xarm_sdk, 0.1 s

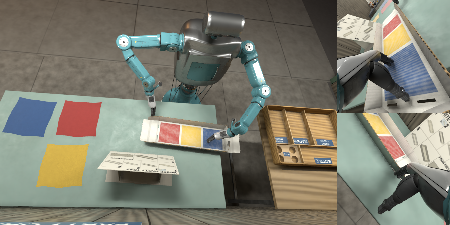R 345 -349 846, -14 -3 -99, 97 21 -14, 96, tips 16 -12 123, 21 106 124, 4 106 125. L 566 128 820, 6 6 -100, -23 97 5, 96, tips 15 13 123, 21 -106 124, 5 -104 126. Base. Camera 960 -376 2076, -42 11 -90, 0 99 13
right.set_servo_cartesian([345.3, -348.8, 846.1, -171.7, -0.1, 102.4])
right.set_gripper_position(850)
right.move_thumb(15.7, -12.0, 123.1)
right.move_index(21.4, 106.1, 124.1)
right.move_middle(4.5, 106.1, 125.2)
left.set_servo_cartesian([565.8, 127.6, 819.9, 177.1, 4.0, -167.0])
left.set_gripper_position(850)
left.move_thumb(14.9, 12.5, 122.9)
left.move_index(21.3, -105.8, 124.2)
left.move_middle(4.6, -103.8, 125.8)
base.move(0.0, 0.0, 0.0)

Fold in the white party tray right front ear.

right.set_servo_cartesian([364.2, -354.2, 848.6, -170.6, 0.0, 104.0])
right.move_thumb(16.3, -11.2, 123.1)
right.move_index(21.4, 105.9, 124.4)
right.move_middle(4.0, 105.8, 125.9)
left.set_servo_cartesian([563.7, 128.8, 804.7, 174.0, 3.2, -167.3])
left.move_thumb(14.9, 12.5, 123.0)
left.move_index(21.4, -106.5, 123.8)
left.move_middle(2.6, -115.3, 124.8)
base.move(0.1, 0.0, 0.0)
